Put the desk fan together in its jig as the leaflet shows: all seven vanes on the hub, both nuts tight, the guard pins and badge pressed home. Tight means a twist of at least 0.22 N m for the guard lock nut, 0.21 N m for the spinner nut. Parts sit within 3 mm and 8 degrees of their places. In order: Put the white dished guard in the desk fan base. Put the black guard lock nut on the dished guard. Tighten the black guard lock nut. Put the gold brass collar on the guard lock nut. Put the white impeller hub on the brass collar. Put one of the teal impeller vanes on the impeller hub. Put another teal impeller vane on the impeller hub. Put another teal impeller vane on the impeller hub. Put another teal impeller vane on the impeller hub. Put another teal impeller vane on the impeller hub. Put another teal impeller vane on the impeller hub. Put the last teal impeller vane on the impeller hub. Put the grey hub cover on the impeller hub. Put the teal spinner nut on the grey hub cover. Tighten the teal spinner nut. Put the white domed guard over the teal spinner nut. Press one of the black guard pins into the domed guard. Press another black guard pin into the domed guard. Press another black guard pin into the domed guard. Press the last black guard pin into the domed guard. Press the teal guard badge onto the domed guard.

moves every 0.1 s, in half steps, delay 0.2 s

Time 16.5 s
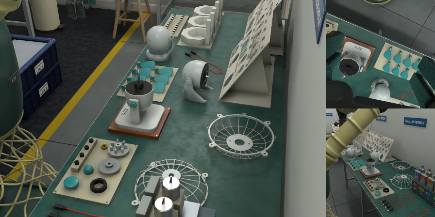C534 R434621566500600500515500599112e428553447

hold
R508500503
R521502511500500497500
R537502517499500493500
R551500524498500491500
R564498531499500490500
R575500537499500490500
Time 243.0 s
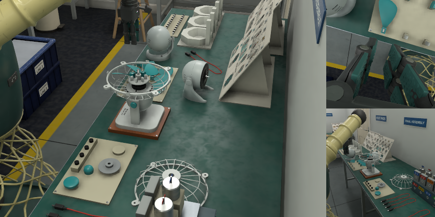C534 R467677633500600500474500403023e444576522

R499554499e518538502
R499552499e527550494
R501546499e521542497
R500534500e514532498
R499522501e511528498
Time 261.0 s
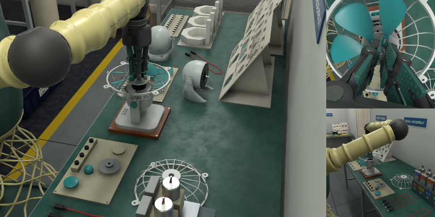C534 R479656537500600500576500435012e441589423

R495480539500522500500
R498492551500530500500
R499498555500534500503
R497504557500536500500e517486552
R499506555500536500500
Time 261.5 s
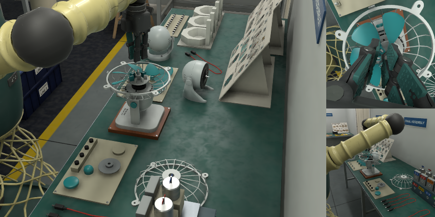C534 R479649546500600500562500422016e442582431

R500508557500536500500
R500508559500536500503
R500504559501534499500
R500504557501534499500
R502508555500536500500
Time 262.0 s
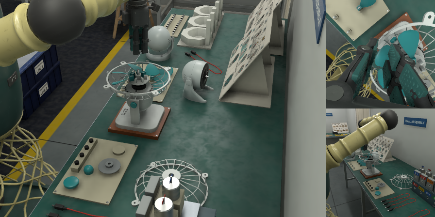C534 R479651564500600500529500404021e446576449

R500514557500536500500
R499524552501534499500
R498536548501530499505
R498558542500528500500
R498578542500526500500e522528545
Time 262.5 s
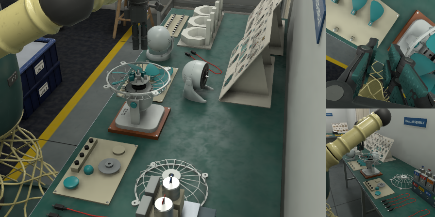C534 R479657578500600500496500400024e449574465

R497586538501524499497
R496586531501522499500
R496584520501516499500
R497584508501508499500
R499574501
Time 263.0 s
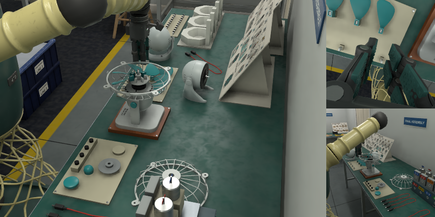C534 R478680588500600500475500403022e454582477

R500562500500502500500
R499546501
R500534500
R500518500
hold
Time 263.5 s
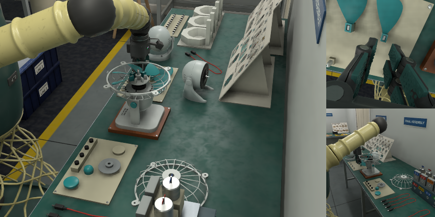C534 R478695588500600500473500404022e457589480

R500498500
hold
hold
R500504500
R499508501
R499512501
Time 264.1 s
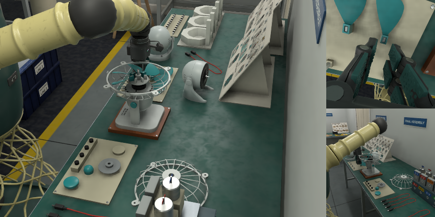C534 R478696588500600500473500404022e458590480

R500514500
R500514500
R500514500
R499512501
R499508501
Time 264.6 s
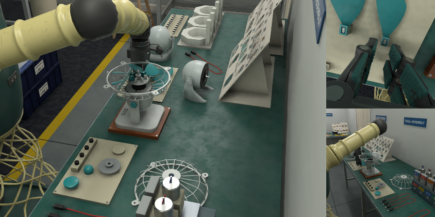C534 R478700588500600500473500404022e458591481

R499504501
hold
hold
R500500500500500500491
hold
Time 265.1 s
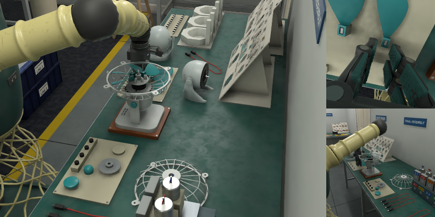C534 R478701588500600500473500404022e459592481

hold
R500500500
R500500500500500500495
hold
R500500500500500500497
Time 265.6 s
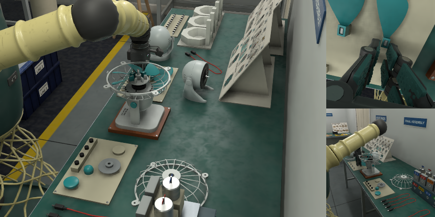C534 R478701588500600500473500404010e459592481

R500500500500500500495
R500500500500500500495
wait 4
R500498500
R500494500
R499492499
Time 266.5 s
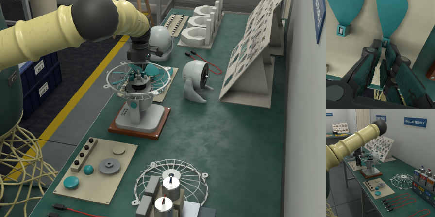C534 R478701588500600500473500404010e459592481

R499490499
R500488500
R499488499
R499488499
R499488499
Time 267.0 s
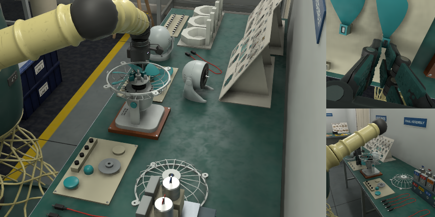C534 R478699588500600500473500404010e458591480

R499486499500500500500
R500486500
R500488500
hold
R499498501
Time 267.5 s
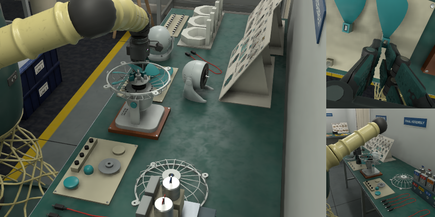C534 R478696588500600500473500404010e457589480

hold
hold
R500490500
R500478500
R499464501
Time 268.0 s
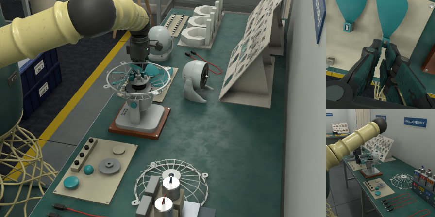C534 R478694588500600500473500404010e457588479

R497454503
R499440499
R499428493
R502420490
R505414490
